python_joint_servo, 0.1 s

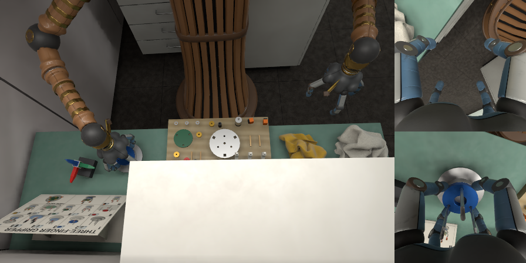R joints 73 61 -106 103 58 -82 -23, 585 -390 52, 1 1 -100, 52 85 1, 81, tips 0 -51 178, 51 -1 178, 0 50 178, -50 -1 178. L joints -59 -55 67 130 50 -97 104, 340 499 109, 0 0 -100, -1 -100 0, 150, tips 0 85 179, 85 0 179, 0 -84 179, -84 0 179. Torso joints 499. Base. Camera 861 50 1125, -33 -10 -94, -1 99 -10
right.servo_j([1.278, 1.072, -1.852, 1.792, 1.017, -1.427, -0.399])
right.gripper.move(0.081)
right.move_thumb(0.000, -0.051, 0.178)
right.move_index(0.051, -0.001, 0.178)
right.move_middle(0.000, 0.050, 0.178)
right.move_ring(-0.050, -0.001, 0.178)
left.servo_j([-1.032, -0.964, 1.171, 2.271, 0.867, -1.691, 1.807])
left.gripper.move(0.150)
left.move_thumb(0.000, 0.085, 0.179)
left.move_index(0.085, 0.000, 0.179)
left.move_middle(0.000, -0.084, 0.179)
left.move_ring(-0.084, 0.000, 0.179)
torso.move(0.499)
base.move(0.000, 0.000, 0.000)

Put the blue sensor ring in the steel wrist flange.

right.servo_j([1.278, 1.071, -1.853, 1.792, 1.015, -1.426, -0.400])
right.gripper.move(0.051)
right.move_thumb(0.000, -0.041, 0.175)
right.move_index(0.036, -0.001, 0.173)
right.move_middle(0.000, 0.037, 0.174)
right.move_ring(-0.036, -0.002, 0.174)
left.move_index(0.084, 0.000, 0.179)
left.move_middle(0.000, -0.085, 0.179)
left.move_ring(-0.085, 0.000, 0.179)
